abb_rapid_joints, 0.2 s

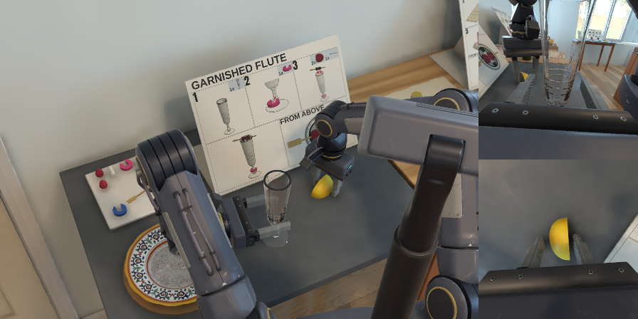R joints -9 48 11 86 -32 57 87, 517 -81 19, 0 0 -100, 76 65 0, 47. L joints 3 47 -20 118 79 88 12, 400 67 90, 12 -99 0, -99 -12 0, 75. Torso joints 455. Base. Camera -421 273 1150, 68 -10 -72, -17 -99 -2
T_ROB_R: MoveAbsJ [-9.2,47.9,10.6,86.4,-32.3,57.0,86.9], vmax, fine, tool0;
T_ROB_R: g_MoveTo 47.4;
T_ROB_L: MoveAbsJ [3.2,47.2,-20.3,117.7,79.4,87.6,11.7], vmax, fine, tool0;
T_ROB_L: g_MoveTo 75.0;
Set_torso [454.9];
Set_base [0.0,0.0,0.0];

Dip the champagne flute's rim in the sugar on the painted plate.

T_ROB_R: MoveAbsJ [-9.1,48.0,10.5,86.4,-32.3,57.0,86.9], vmax, fine, tool0;
T_ROB_R: g_MoveTo 44.9;
T_ROB_L: MoveAbsJ [3.2,47.2,-20.2,117.7,79.4,87.5,11.5], vmax, fine, tool0;
T_ROB_L: g_MoveTo 72.5;
